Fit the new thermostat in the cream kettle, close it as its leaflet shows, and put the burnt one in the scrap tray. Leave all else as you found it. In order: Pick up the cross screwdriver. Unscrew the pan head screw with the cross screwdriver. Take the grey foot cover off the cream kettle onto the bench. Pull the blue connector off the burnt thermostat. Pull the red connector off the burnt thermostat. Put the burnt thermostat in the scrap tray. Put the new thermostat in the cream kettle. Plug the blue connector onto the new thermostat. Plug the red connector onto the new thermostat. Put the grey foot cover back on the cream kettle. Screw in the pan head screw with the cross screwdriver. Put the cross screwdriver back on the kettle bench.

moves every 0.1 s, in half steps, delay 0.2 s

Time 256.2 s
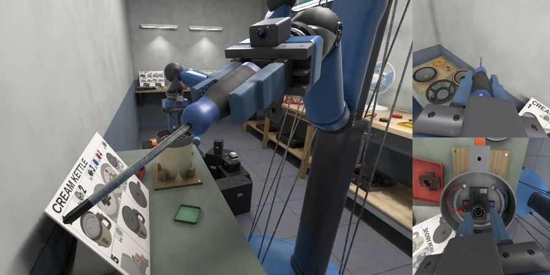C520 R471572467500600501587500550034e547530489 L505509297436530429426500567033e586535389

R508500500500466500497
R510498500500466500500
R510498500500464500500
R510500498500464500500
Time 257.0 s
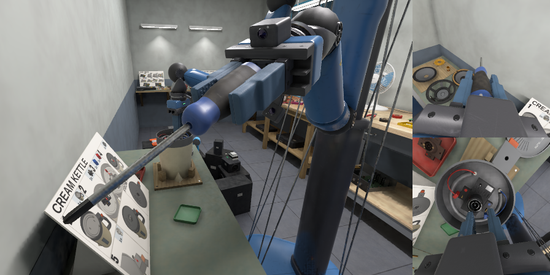C520 R475572466499600500548500588027e550531490 L505509297436530429426500567033e586535389

R510500500502466500497
R510500502500466498500
R510500502500466500500
R510500502500466500500
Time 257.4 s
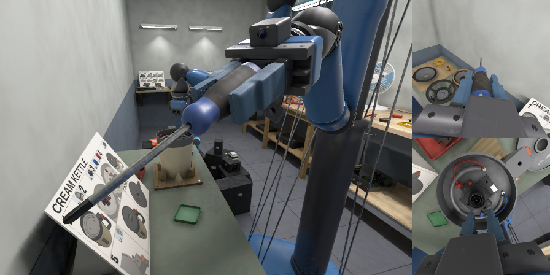C520 R477572466499600501523499597024e551532490 L505509297436530429426500567033e586535389

R510498500500464500496
R508498500500464500500
R508500500500466500500
R508502500500470500500
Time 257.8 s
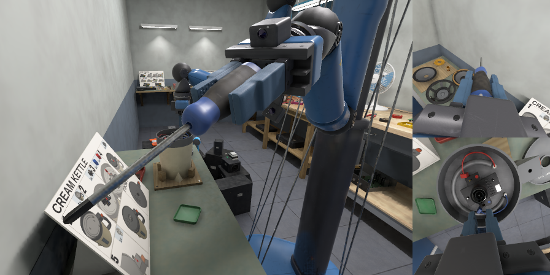C520 R479572466499600501496499600020e553532491 L505509297436530429426500567033e586535389

R508504500500476500500
R508510500500482500500
R508514500500488500500
R506510500500494500500
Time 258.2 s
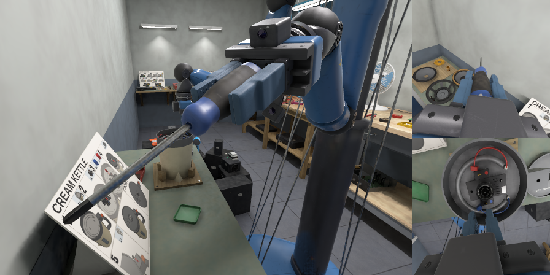C520 R481573466499600500473499596020e555533491 L505509297436530429426500567033e586535389

hold
hold
hold
R500500500500502500500
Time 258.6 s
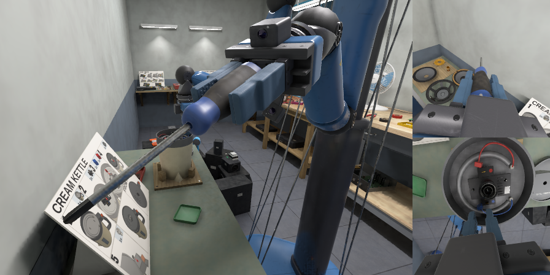C520 R482575466499600500467499595020e556533492 L505509297436530429426500567033e586535389

R498502498500506500500
R498504498500506500500
R500506498
R500508500
R500508500
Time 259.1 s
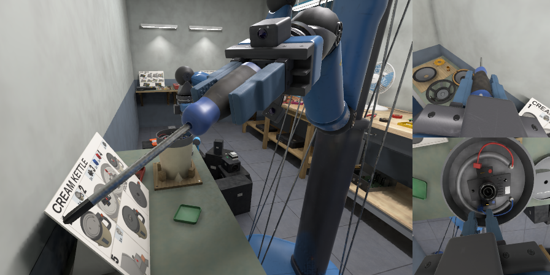C520 R481575465499600500470499596020e556533491 L505509297436530429426500567033e586535389

R500508500
R500508500
R500508500
R500508502
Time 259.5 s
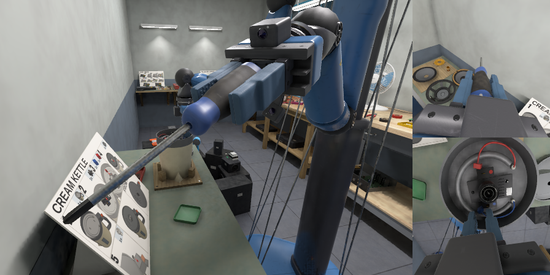C520 R481577465499600500470499596020e556533491 L505509297436530429426500567033e586535389

R502508502
hold
R500504500
hold
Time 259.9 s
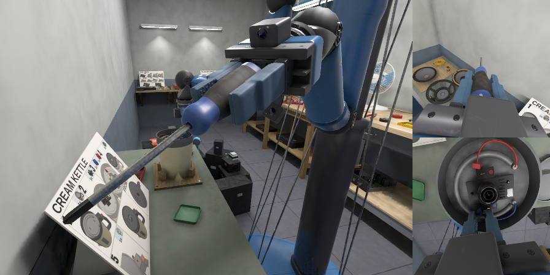C520 R481579465499600500470499596020e556533492 L505509297436530429426500567033e586535389

R500502500
R500502500
hold
hold
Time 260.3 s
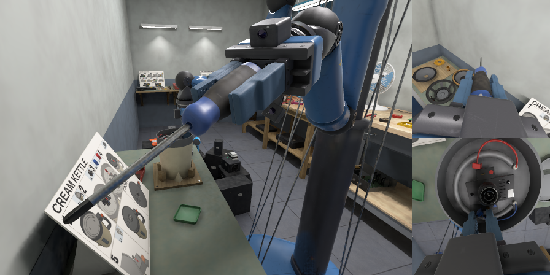C520 R481580465499600500470499596020e556533492 L505509297436530429426500567033e586535389

hold
hold
R500500500500500500480
hold
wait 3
